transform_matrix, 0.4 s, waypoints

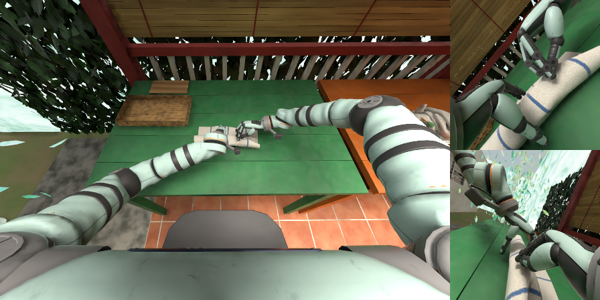R 481 -61 69, -32 54 -78, 35 83 44, 0, tips 12 42 102, 18 38 104, 4 40 103. L 492 12 42, 18 -1 -98, -98 6 -18, 81, tips 13 8 104, 17 -85 105, 3 -86 105. Base. Head 0 55. Camera 100 0 607, 51 0 -86, 0 -100 0
right matrix: -0.882 0.348 -0.318 0.481 0.131 0.828 0.544 -0.061 0.453 0.438 -0.776 0.069; gripper: 0.000; thumb: 0.012 0.042 0.102; index: 0.018 0.038 0.104; middle: 0.004 0.040 0.103
left matrix: -0.063 -0.981 0.183 0.492 -0.998 0.061 -0.014 0.012 0.002 -0.183 -0.983 0.042; gripper: 0.081; thumb: 0.013 0.008 0.104; index: 0.017 -0.085 0.105; middle: 0.003 -0.086 0.105
base: 0.000 0.000 0.000
head: 0.000 0.959

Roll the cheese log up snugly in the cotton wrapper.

right matrix: -0.880 0.351 -0.320 0.480 0.134 0.830 0.541 -0.062 0.455 0.434 -0.778 0.064; thumb: 0.017 0.067 0.085; index: 0.014 0.017 0.091; middle: 0.005 0.032 0.098
left matrix: -0.062 -0.926 0.371 0.493 -0.998 0.056 -0.027 0.012 0.004 -0.372 -0.928 0.036; thumb: 0.012 0.008 0.104; index: 0.017 -0.086 0.105
base: 0.000 -0.001 0.000
head: -0.001 0.959
